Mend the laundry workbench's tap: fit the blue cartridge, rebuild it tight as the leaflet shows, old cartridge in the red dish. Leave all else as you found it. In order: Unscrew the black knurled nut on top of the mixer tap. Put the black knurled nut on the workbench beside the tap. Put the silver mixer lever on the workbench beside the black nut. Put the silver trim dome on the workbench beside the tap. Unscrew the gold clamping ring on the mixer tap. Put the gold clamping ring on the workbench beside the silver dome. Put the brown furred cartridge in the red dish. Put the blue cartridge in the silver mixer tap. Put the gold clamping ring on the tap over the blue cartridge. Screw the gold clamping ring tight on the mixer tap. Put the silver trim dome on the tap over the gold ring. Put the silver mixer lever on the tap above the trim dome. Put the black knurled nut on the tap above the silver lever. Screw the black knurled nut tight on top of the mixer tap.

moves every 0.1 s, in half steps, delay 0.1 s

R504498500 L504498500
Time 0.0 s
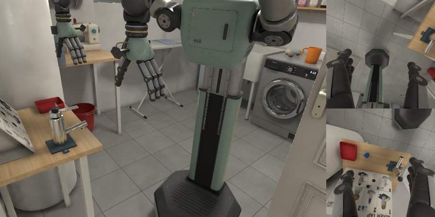C526 R399567491500600500583500444126t500425645i523574647m500574647r477574647e440476552 L482564402500600500417500556126t500576645i523426647m500426647r477426647e558473415

L522498498
L551498491
L583498482
L608500475
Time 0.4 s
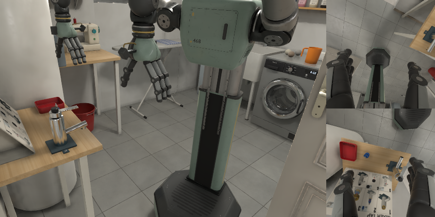C526 R399567491500600500583500444126t500425645i523574647m500574647r477574647e440476552 L492564400500600500417500556126t500576645i523426647m500426647r477426647e567470409

L620498472
L624496472
L626498473
L624498472
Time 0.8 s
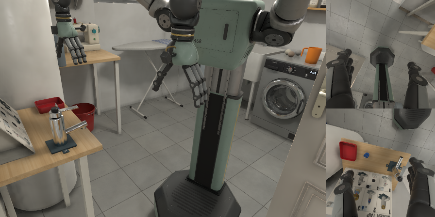C526 R399567491500600500583500444126t500425645i523574647m500574647r477574647e440476552 L519564393499600500417500556126t500576645i523426647m500426647r477426647e592467401

R502498502 L622498472e610512475
L624498470
L624500468
L622500470
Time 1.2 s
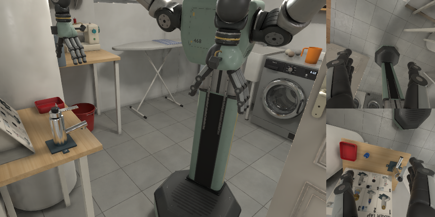C526 R399567491500600500583500444126t500425645i523574647m500574647r477574647e440476552 L546564387499600500417499556126t500576645i523426647m500426647r477426647e618470397

L622500472
L620500474
L606500479e585526520
L585500482e565520518
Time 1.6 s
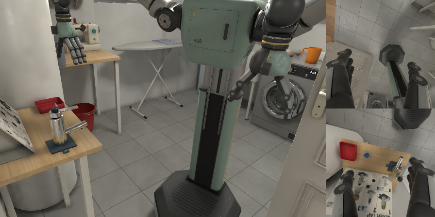C526 R400567491500600500583500444126t500425645i523574647m500574647r477574647e440476552 L573565380499600500417499556126t500576645i523426647m500426647r477426647e642476400

L555498488
L522498496
hold
L500498500
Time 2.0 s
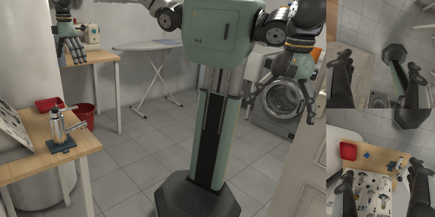C526 R399567491500600500583500444126t500425645i523574647m500574647r477574647e440476552 L578565379500600500417500556126t500576645i523426647m500426647r477426647e647479402

hold
hold
R504498502498500500500
R504500500496502498500
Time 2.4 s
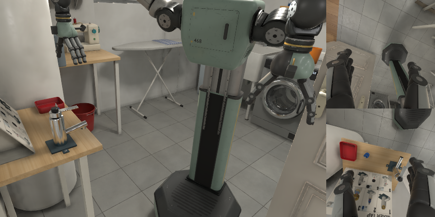C526 R399567491500600500583500444126t500425645i523574647m500574647r477574647e440476552 L578565379500600500417500556126t500576645i523426647m500426647r477426647e647478402

R504504500492504495500
R506506498490506495500e499508514
R508506499488508493500
R510506497485508491500e500514524
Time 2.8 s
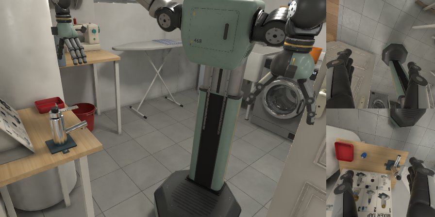C526 R400568491504600493580493440126t500425645i523574647m500574647r477574647e440479556 L578564379500600500417500556126t500576645i523426647m500426647r477426647e647478402

R512508497483508491500e500518528
R512508497483512489500e498522530
R514510495483514487500e498528532
R516512495483514487500e498532534
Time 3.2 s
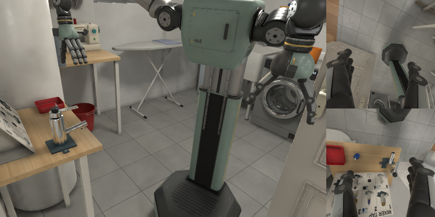C526 R403570489511597479573478436126t500425645i523574647m500574647r477574647e440484564 L578565379500600500417500556126t500576645i523426647m500426647r477426647e647478402

R516512495481516485500e498536536
R519512493481518483500e498538534
R523514492485518483500e498542532
R525514490485520481500e496548530
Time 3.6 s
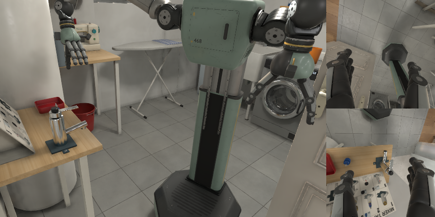C526 R407574487519592465561461431126t500425645i523574647m500574647r477574647e440492572 L578565379500600500417500556126t500576645i523426647m500426647r477426647e647479402

R527514484485520479500e494550524
R534516476486518477500
R538516471486516475500
R545512461486514473500
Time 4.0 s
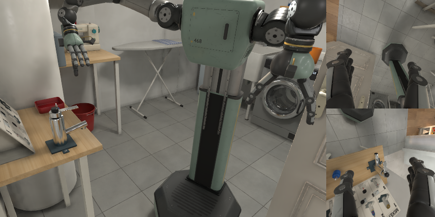C526 R413577481529583452542444429126t500425645i523574647m500574647r477574647e439504577 L578565379500600500417500556126t500576645i523426647m500426647r477426647e647478402

R551510453486512471500e488568501
R554508448488510471500e484574495
R560504442490508469500e483566487
R564500440492506469500e483560479
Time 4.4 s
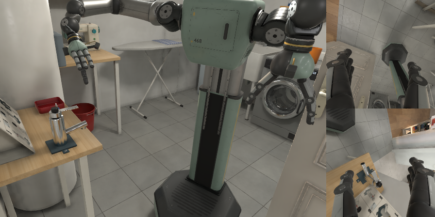C526 R425579469542570442522430432126t500425645i523574647m500574647r477574647e436518577 L578564379500600500417500556126t500576645i523426647m500426647r477426647e647478402

R566496440496504470500e482558471
R568494443502502472500e481554463
R570494447506500474500e479546456
R570492449510500477500e479532452
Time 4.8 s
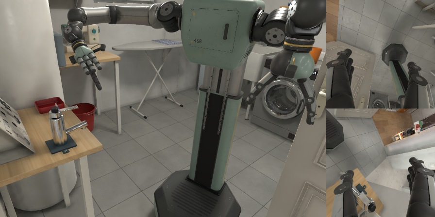C526 R440578456555560441505428431126t500425645i523574647m500574647r477574647e432529569 L578564379500600500417500556126t500576645i523426647m500426647r477426647e647478402

R571492453515500479500e480526446
R571490457519498481500e478520438
R569490463521496485500e478512434
R567488464523496490500e481500433
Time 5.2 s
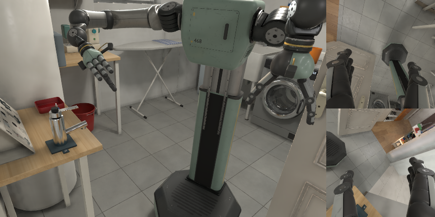C526 R455576446564559451496438421126t500425645i523574647m500574647r477574647e427533557 L578565379500600500417500556126t500576645i523426647m500426647r477426647e647478402

R564490470524498494500e483496433
R560488476524498498500e484484435
R557490482526498502500e487476433
R553488484526498506500e491472431
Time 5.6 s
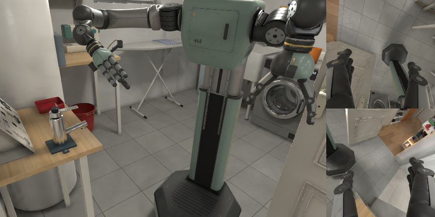C526 R469574440567565464496455411126t500425645i523574647m500574647r477574647e424530543 L578565379500600500417500556126t500576645i523426647m500426647r477426647e647478402

R545490489525500510500e492464435
R537492492525502512500e498456440
R530492498525504516500e502452442
R522492502525506518500e504450446
